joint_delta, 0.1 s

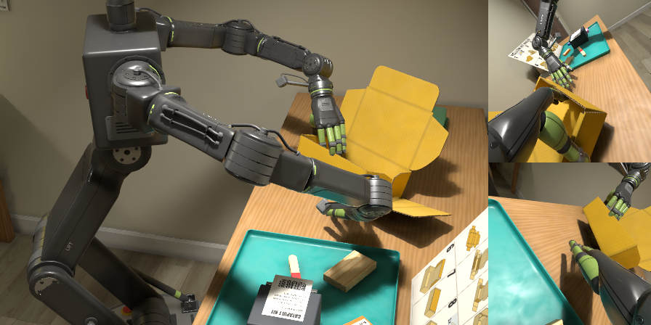R joints 86 55 -117 69 -34 59 80, 483 -320 846, 0 5 -100, 3 100 5, 29, tips 56 104 74, 26 141 100, 4 153 102, -17 143 101, -40 123 85. L joints 75 21 -84 78 106 -54 -45, 498 -44 929, 0 -11 -99, 2 99 -11, 96, tips 16 18 120, 21 -106 124, 4 -110 123, -12 -110 119, -28 -106 101. Torso joints 445. Base. Camera 67 -1422 1732, 14 85 -50, 98 -17 -2

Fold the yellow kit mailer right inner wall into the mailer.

R501500500501500499501499t499500500i500503496m500500499r500503496l500500500 L493486502488497506498500t499499500i500492495m500501500r500500500l499497498 B500500500
